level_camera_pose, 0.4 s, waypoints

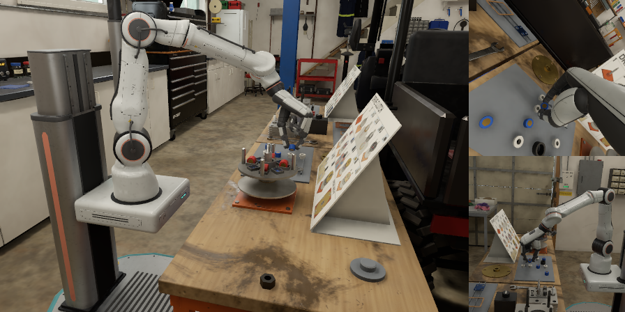R 213 364 1173, -7 99 -12, 99 5 -13, 6, tips 22 47 177, 22 86 178, 10 64 89, -14 61 79, -31 59 72. Base. Camera 419, 0 33 94, 100 -1 0
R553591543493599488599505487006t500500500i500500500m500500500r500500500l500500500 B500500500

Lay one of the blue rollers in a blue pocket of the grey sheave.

R555591538488590459598505482000t501512497i502488497m500499500
